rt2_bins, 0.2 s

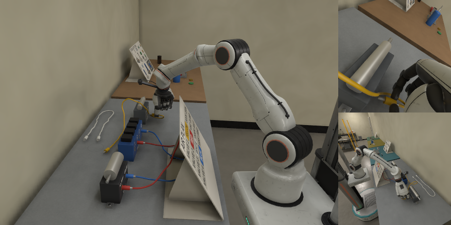R 472 -616 896, 10 13 -99, -12 -98 -14, 0, tips 24 51 154, 30 79 157, 10 64 89, -14 61 80, -31 60 72. Base. Camera 479 699 1509, -5 -91 -41, -100 4 3

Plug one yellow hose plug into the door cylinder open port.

0 134 128 127 128 131 122 255 128 126 129 128 130 129 128 128 128 128 128 128 128 128 128 128 128 128
